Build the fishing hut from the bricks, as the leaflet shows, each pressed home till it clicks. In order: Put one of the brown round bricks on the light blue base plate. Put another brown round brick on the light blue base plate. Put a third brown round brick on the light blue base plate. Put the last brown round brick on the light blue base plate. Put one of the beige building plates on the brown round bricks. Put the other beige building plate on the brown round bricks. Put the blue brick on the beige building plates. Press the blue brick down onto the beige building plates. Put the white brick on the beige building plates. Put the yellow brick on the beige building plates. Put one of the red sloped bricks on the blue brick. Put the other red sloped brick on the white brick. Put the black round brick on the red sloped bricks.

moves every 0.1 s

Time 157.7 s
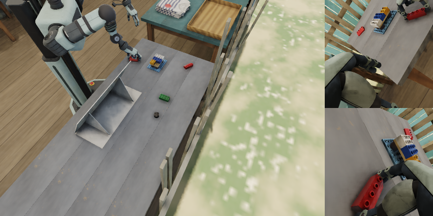C559 R451733498500600500599500490066t513500604i520579607m505577605r492534556e432631466 L446705565500600500426500567078t513506604i520416606m505415605r492466555e407600562

Rt500501500i500508498m500495500
R499500499m500495500
Rt500510501i500503499m500497500r500500499
Rt501523499i500493501m500492499r500500498
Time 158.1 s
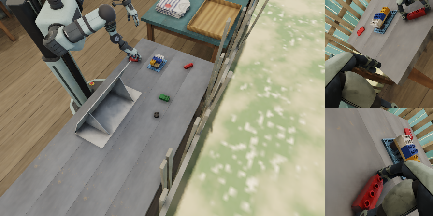C559 R451733498500600500599500490066t513501604i520586606m505574605r492534556e432631466 L446705565500600500426500567078t513506604i520416606m505415605r492466555e407600562

Rt502535496i499486503m500487498r500500497
Rt501533494i499487502m500483497
R499498499i499488501m500478496r500500498
R499492499r500500498
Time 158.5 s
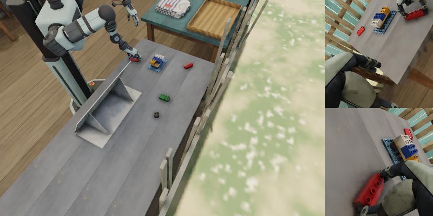C559 R451732498500600500599500490058t513507605i519579607m505577605r492534553e432631466 L446705565500600500426500567078t513506604i520416606m505415605r492466555e407600562

R499483499500501500500t501530494i500490501r500500498
R498476499500505500500t501531494r500500498
R496472498500511500500
R495470497500515500500r500500498
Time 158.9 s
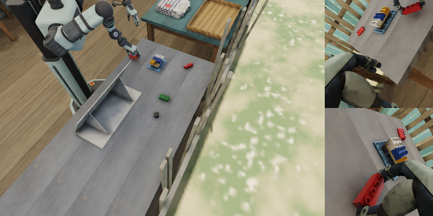C559 R451724498500600500598500482058t513506605i520578607m506576605r492534551e429624466 L446705565500600500426500567078t513506604i520416606m505415605r492466555e407600562

R495470497500517500500
R495473497500518500500e483479509
R495475497500518500500r500501498e480478511
R496484498500511500500e486486508
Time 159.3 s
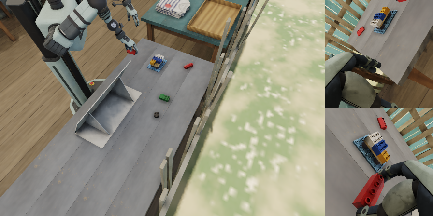C559 R449713497500600500591500458058t513506605i520578607m506576605r492534549e422615468 L446705565500600500426500567078t513506604i520416606m505415605r492466555e407600562

R498494499500504500500
hold
Rr500501499
R499499499
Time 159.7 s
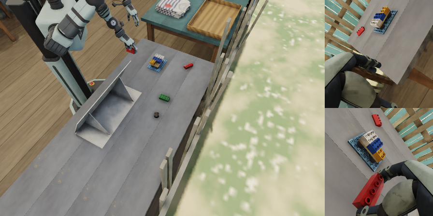C559 R449711497500600500589500455058t513506605i520578607m506576605r492535547e421614469 L446705565500600500426500567078t513506604i520416606m505415605r492466555e407600562

B506499500
B517496500
B529493500
B539490500
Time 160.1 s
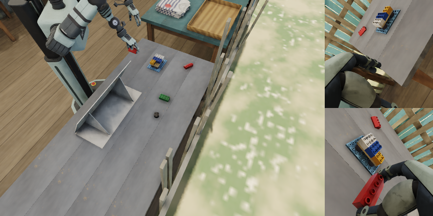C559 R454711496501600500589499455058t513506605i520578607m506576605r492536547e427614468 L452705564500600500426501567078t513506604i520416606m505415605r492466555e414600561

B547489500
B552487500
B552487499
B551488499
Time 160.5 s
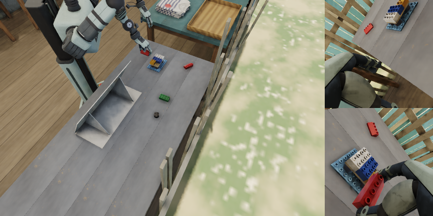C559 R476711492500600500589500455058t513506605i520578607m506576605r492536547e448614464 L474705560500600500426500567078t513506604i520416606m505415605r492466555e434600557

B546489500
B538491500
B528493500
B516496500
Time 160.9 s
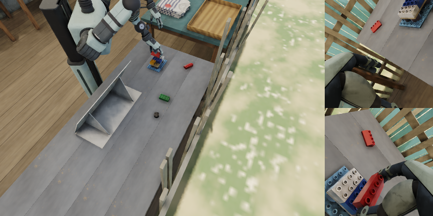C559 R493711488500600500589500455058t513506605i520578607m506576605r492536547e464614461 L491705557500600500426500567078t513506604i520416606m505415605r492466555e451600554

hold
hold
hold
hold
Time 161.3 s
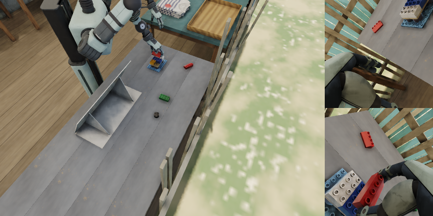C559 R493711488501600500589500455058t513506605i520578607m506576605r492536547e466614461 L491705557500600500426500567078t513506604i520416606m505415605r492466555e452600553

hold
hold
Rt500531494
R498499499
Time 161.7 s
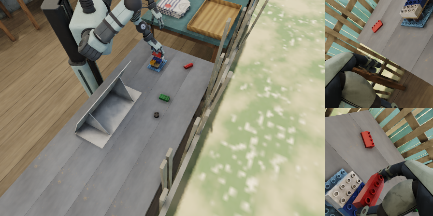C559 R494711488500600500589500455058t513506605i520578607m506576605r492536547e466614461 L491705556500600500426500567078t513506604i520416606m505415605r492466555e452600553

hold
hold
R498510498
R496520497
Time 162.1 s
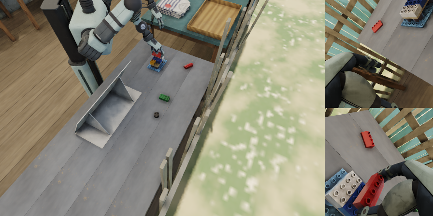C559 R493713488500600500589500455058t513506605i520578607m506576605r492536547e466615461 L491705557500600500426500567078t513506604i520416606m505415605r492466555e452600553

R497517497
R498509498
R499504499
R499504500
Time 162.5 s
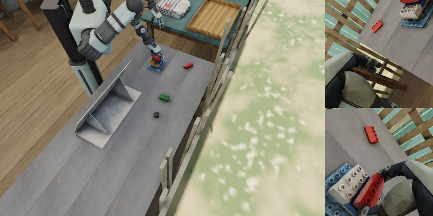C559 R493718488500600500589500455058t513506605i520578607m506576605r492536547e468618463 L491705557500600500426500567078t513506604i520416606m505415605r492466555e452600553

R500503499
R500503499
hold
hold
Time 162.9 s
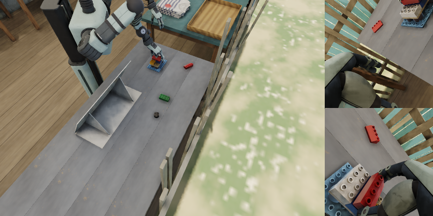C559 R493719488500600500589500455058t512507605i520578607m506577605r492536547e468619464 L491705557500600500426500567078t513506604i520416606m505415605r492466555e452600553

R500499499500501500500
R500497499
hold
R499499499
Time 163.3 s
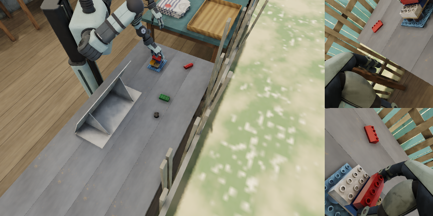C559 R493718488500600500589500454058t512506605i520578607m506576605r492536547e468619463 L491705557500600500426500567078t513506604i520416606m505415605r492466555e452600553

R499501499
R499502498
R500501498
hold
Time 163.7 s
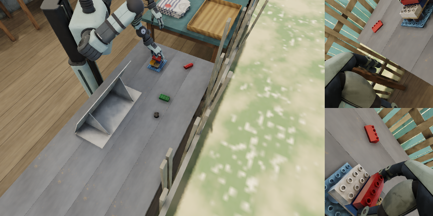C559 R493719487500600500589500454058t512506605i520578607m506576605r492536547e468619463 L491705557500600500426500567078t513506604i520416606m505415605r492466555e452600553

hold
hold
R499498499
R499496500t502531494m499478496
hold
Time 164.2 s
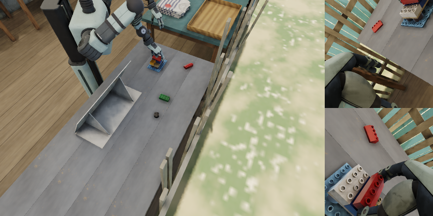C559 R493718487500600500589500454058t512506605i520578607m506576605r492536547e468619463 L491705557500600500426500567078t513506604i520416606m505415605r492466555e452600553

hold
hold
R498500500500501500500
hold
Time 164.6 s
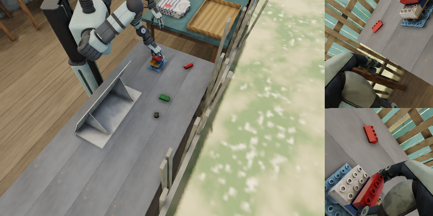C559 R493718488500600500589500454058t513506605i520578607m505576605r492536547e468619463 L491705557500600500426500567078t513506604i520416606m505415605r492466555e452600553

R499500500
hold
R500501499
R500503498
hold
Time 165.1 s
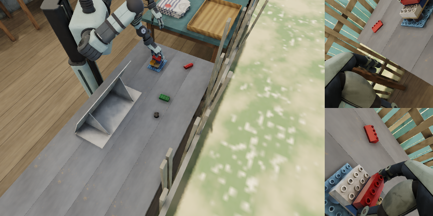C559 R493719488500600500589500454058t513506605i520578607m505576605r492536547e468619464 L491705557500600500426500567078t513506604i520416606m505415605r492466555e452600553

hold
hold
R499504499t503540489i499486501m499474495
R499508499t503542488i499484501m499473494
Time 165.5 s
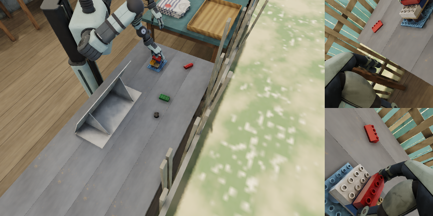C559 R493719488501600500589499454058t513507605i519578607m505576605r492536547e468620464 L491705557500600500426500567078t513506604i520416606m505415605r492466555e452600553

R499511498t503543487
R499514498
R499514498t504544487i499483501m500475495
hold
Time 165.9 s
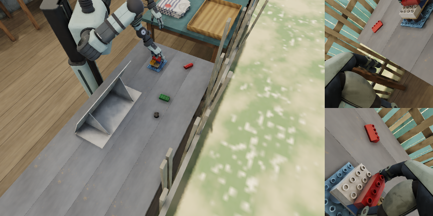C559 R493721487502600500588499453058t513506605i519577607m505575605r492536547e469621465 L491705557500600500426500567078t513506604i520416606m505415605r492466555e452600553

hold
R498505499t502535493i499488501m500482497
R498500499t500512500i500496501m500494500
R498500499t500499500i499500500m499500500
R498500499i499500500
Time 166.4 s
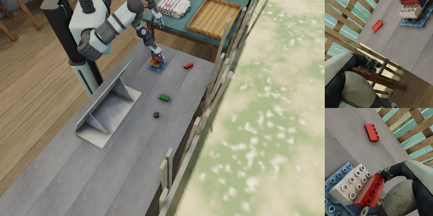C559 R494720487501600500588500453061t513504605i520579607m505576605r492536547e468620464 L492705557500600500426500567078t513506604i520416606m505415605r492466555e452600553

Rt500501500i500499500m500501500
Rt500502500i501500500m500502500
R498498499t501500500i501502500m500504500
R499496499t500497499i500505498m500507500r500499502 L499500499
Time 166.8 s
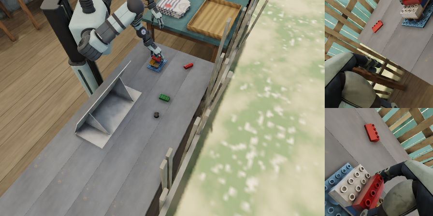C559 R493720487500600500589500454064t513501604i520579607m505578605r492536547e468620464 L491705557500600500426500567078t513506604i520416606m505415605r492466555e452600553

Rt500491499i500509497m500509500r500499504 Le491496514
Rt500490499r500500505 Le480493528
Rt500494500m500503500r500499505 Le475494536
Rt500499501m500499501r500499505 Le475497537
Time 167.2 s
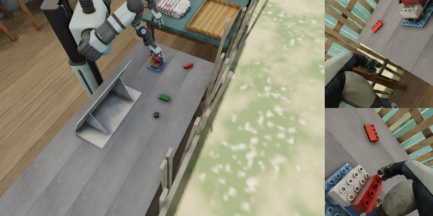C559 R493719487500600500589500454080t513492603i520588604m505586605r492535552e468619464 L491705557500600500426500567078t513506604i520416606m505415605r492466555e445598563

Ri500501500m500499500 Le475501538
Ri500501500 Le476506538
Le477510537
Rt500501500 Le478514537
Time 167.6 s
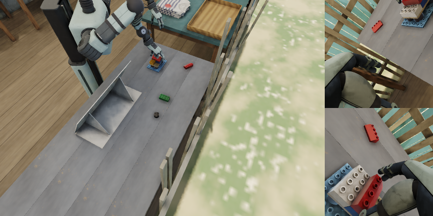C559 R493719487500600500589500454080t513493604i520589604m505585605r492534555e468619464 L491705556500600500426500567078t513506604i520416606m505415605r492466555e435600578

Le479518536
Le481522534
Le483525532
Ri500499500 Le485528531
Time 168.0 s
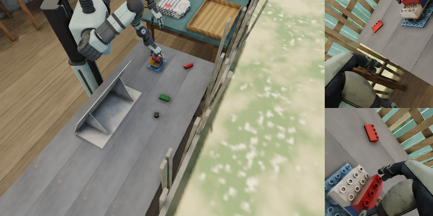C559 R493719487500600500589500454080t513494604i520589604m505585605r492534555e468619464 L491705556500600500426500567078t513506604i520416606m505415605r492466555e426608593

Ri500498501 L499499499501500500500e487531529
R499498499i500498501 L501499498501499500500t500501500i500498500m500499500e492531524
R499492499i500498501 L512500488501492500500t500502500m500498500e511515506
R501484497500499500500i500497500 L524501476501484500500
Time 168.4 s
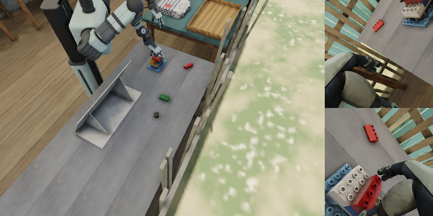C559 R493718488500600500589500454079t513494604i520587605m505585605r492534555e468618463 L493705555500600500423500564081t513507604i520414605m505414605r492466555e424619601

R506479486500494500500 L536502463501478500500m500499500
R511477474501489500500i500499500 L542502456500475500500
R517480459501483500500e505481441 L544501452499473500500
R520486449500479500500e506488425 L544500453500473499500
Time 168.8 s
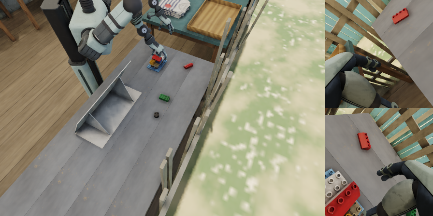C559 R498709478500600501594500467078t513494604i520585605m505585605r492534555e468610448 L510706539499600501406499534081t513508604i520414605m505413605r492466555e447612583

R520492444500477500500 L544501455500473499500
R520495444500477500500 L544502456500473499500
R521496445500477500500 L543503457500473499500
R522497446500478500500 L542504457500473499500
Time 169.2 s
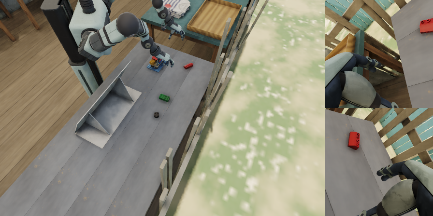C559 R507707455500600501600500499078t513494604i520585605m505585605r492534555e466611411 L529707521499600501400499496081t513508604i520414605m505413605r492466555e464613554

R522495448500478500500 L541503458500474499500
R519494453499479500500 L538501461500476499500
R516494461499482499500 L532500468500479499500
R513496470500485499500e481521470 L526500475500483499500
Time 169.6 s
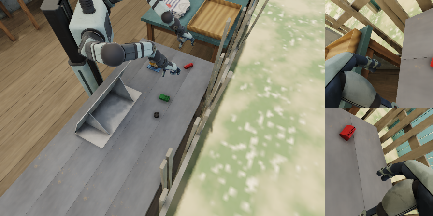C559 R516705435500600501596500527078t513494604i520585605m505585605r492534555e453621383 L545709504499600501407499462081t513508604i520414605m505413605r492466555e472626527

R511497475500488500500e487517480 L523499480500486499500
R507498484499492500500e493510489 L515498486500491499500
hold
hold
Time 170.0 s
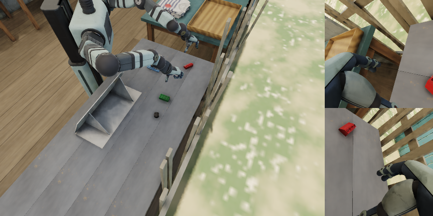C559 R519705428500600501592500539078t513494604i520585605m505585605r492534555e448625377 L552709497499600501413500450081t513508604i520414605m505413605r492466555e472637513

hold
hold
hold
hold
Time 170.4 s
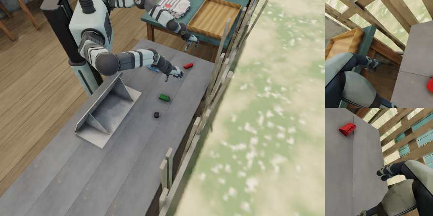C559 R519705428500600500592500539078t513494604i520585605m505585605r492534555e449625377 L552708498500600501413500450081t513508604i520414605m505413605r492466555e472637513

L498499502
R499499502
hold
hold
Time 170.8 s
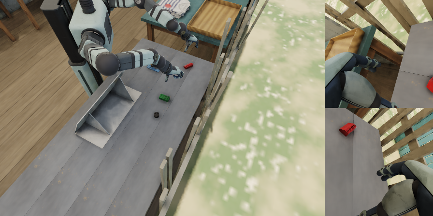C559 R519705428500600500592500539078t513494604i520585605m505585605r492534555e449625377 L551708498500600501413500450081t513508604i520414605m505413605r492466555e472637514

hold
hold
Le503509502
Le505514504
hold
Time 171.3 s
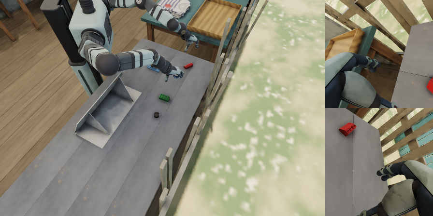C559 R519705428500600500592500539078t513494604i520585605m505585605r492534555e449625377 L552708498500600501413500450081t513508604i520414605m505413605r492466555e473639515

Le503512502
hold
hold
hold
B500499500
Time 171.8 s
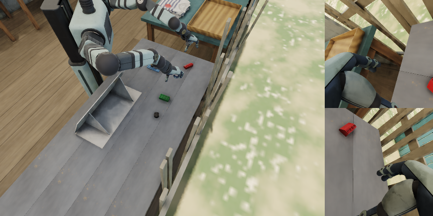C559 R519705428500600500592500539078t513494604i520585605m505585605r492534555e449625377 L552708498500600501413500450081t513508604i520414605m505413605r492466555e474641516

B498490500
B495476500
B493465500
B492462500
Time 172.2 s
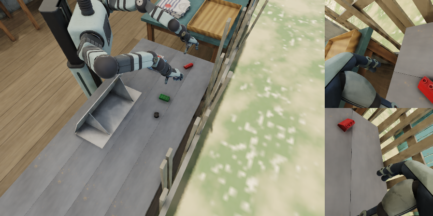C559 R518705421500600500592500539078t513494604i520585605m505585605r492534555e447625369 L550708491500600500413500450081t513508604i520414605m505413605r492466555e473641508

B493469500
R499499502 B497485500
hold
hold
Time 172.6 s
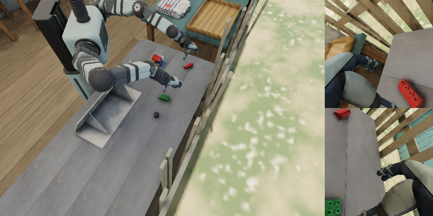C559 R516705411500600501592500539078t513494604i520585605m505585605r492534555e447625361 L549708481500600501413500450081t513508604i520414605m505413605r492466555e472641500

hold
hold
hold
hold
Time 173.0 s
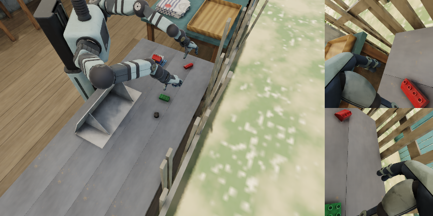C559 R517705412500600500592500539078t513494604i520585605m505585605r492534555e446626361 L549708482500600501413500450081t513508604i520414605m505413605r492466555e471641500

hold
hold
hold
hold
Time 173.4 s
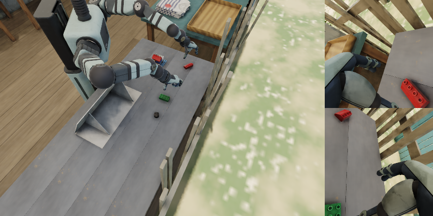C559 R517705413500600500592500539078t513494604i520585605m505585605r492534555e446625361 L549708482500600501413500450081t513508604i520414605m505413605r492466555e471641500

L498518501500499500500
L499537502499498500500
L499548503499497500500
L500547504500497499500t500497500i500501500m500502500
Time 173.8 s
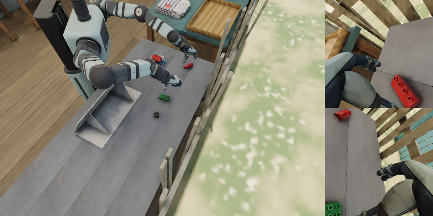C559 R517705412500600500592500539078t513494604i520585605m505585605r492534555e446625361 L549721482499600500415499448081t513508604i520414605m505413605r492466555e472650498

L498536503500498499500t500496500i500504500m500504500
L498522502t500492502i500502501
L498510502t500498500m500501500
L497505501t500496500i500502500m500503500
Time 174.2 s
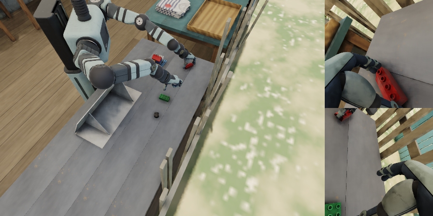C559 R517705412500600500592500539078t513494604i520585605m505585605r492534555e446625361 L550732483500600500416500446074t513502605i520416606m505417605r492466555e471659495

Lt500498499m500505500
L498500502t500497499
Lt500496500i500503499m500505500
L497499502t500494500i500503500m500505500
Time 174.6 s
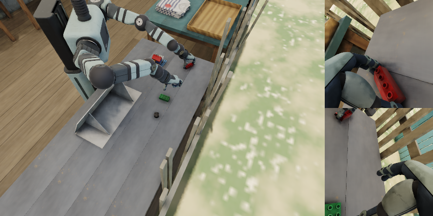C559 R517705412500600500592500539078t513494604i520585605m505585605r492534555e446625361 L550733483500600500416500446066t513499604i520419606m505422605r492466555e471660495

L497498502t500494500i500504500m500505500
Lt500499500i500505500m500501500
hold
Lt500495500i500501500m500502500
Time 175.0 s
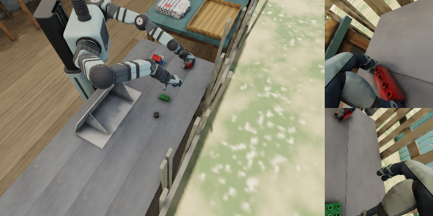C559 R517705412500600500592500539078t513494604i520585605m505585605r492534555e446625361 L549733483500600500416500446062t513498604i520424605m505423605r492466555e471659496

Lt501481499i499505500m500508499r500500498
Lt502469496i499511500m500513498
Lt502466494i499515500m500517497r500500497
Li499516500
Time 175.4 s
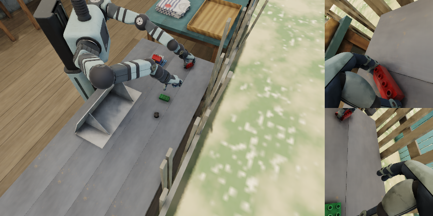C559 R517705412500600500592500539078t513494604i520585605m505585605r492534555e446625361 L549733483500600500416500446058t513494604i520424605m505424605r492466553e471659496

L497499502t502467493i499518499m500519497r500500498
L496499502r500500498
Lr500500498
hold
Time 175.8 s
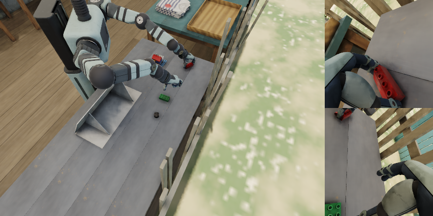C559 R517705412500600500592500539078t513494604i520585605m505585605r492534555e446625361 L549733483500600500416500446058t513494604i520424605m506424605r492466550e472658497

L498499502t501466493m499518497r500500498
hold
L498494502
L497486502t502466493i499517499r500499498
L494479503500503500500
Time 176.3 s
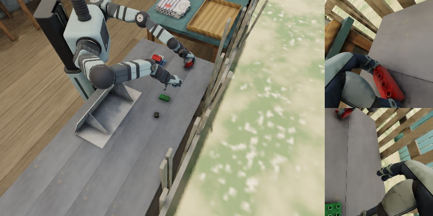C559 R517705412500600500592500539078t513494604i520585605m505585605r492534555e446625361 L549729483500600500415500447058t513494604i520424605m505424605r492465548e472656498

L488475504500508500500e508468530
L483473504500512500500e506463538
L475476506500516500500r499499499
L468481507500519500500
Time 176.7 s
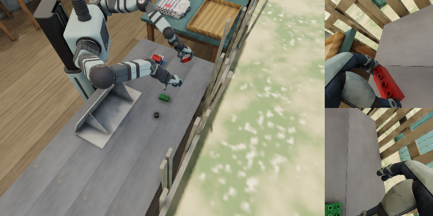C559 R517705412500600500592500539078t513494604i520585605m505585605r492534555e446625361 L541719485501600501407501464057t513494604i520424605m505424605r491464547e474641512

L463483509500520500500
L456483510500524501500
L446484512500528501500
L440483514500531501500
